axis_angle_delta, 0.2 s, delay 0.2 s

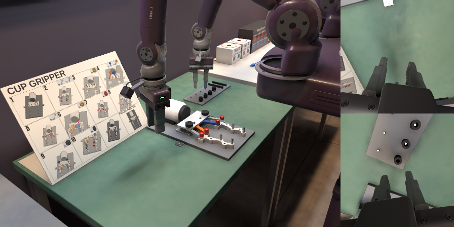R 482 -127 91, 0 1 -100, -81 -58 -1, 30. L 374 289 131, 0 0 -100, -92 39 0, 37. Base. Camera -127 858 571, 54 -69 -47, -79 -61 -2

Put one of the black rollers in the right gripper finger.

right position: 1.6 -2.1 -1.9; rotation: -0.10 -0.04 0.99 4.1
left position: 0.0 0.0 0.0; rotation: 0.55 0.84 0.02 0.1
base: 0.0 0.0 0.0
